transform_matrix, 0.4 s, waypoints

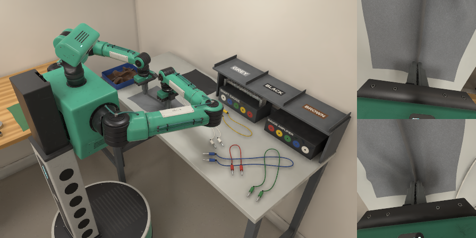R 509 -22 853, -1 0 -100, 100 -5 -1, 2. L 505 183 853, 0 -1 -100, -100 3 0, 2. Base. Camera -333 -1076 1891, 51 58 -64, 75 -66 0
right matrix: 0.047 0.999 -0.011 0.509 0.999 -0.047 0.004 -0.022 0.004 -0.012 -1.000 0.853; gripper: 0.002
left matrix: -0.027 -1.000 0.000 0.505 -1.000 0.027 -0.007 0.183 0.007 0.000 -1.000 0.853; gripper: 0.002
base: 0.000 0.000 0.000

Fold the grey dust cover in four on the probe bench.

right matrix: 0.048 0.999 -0.015 0.503 0.999 -0.048 0.003 -0.023 0.002 -0.015 -1.000 0.882; gripper: 0.000
left matrix: -0.027 -1.000 -0.002 0.500 -1.000 0.027 -0.006 0.184 0.006 0.002 -1.000 0.883; gripper: 0.000
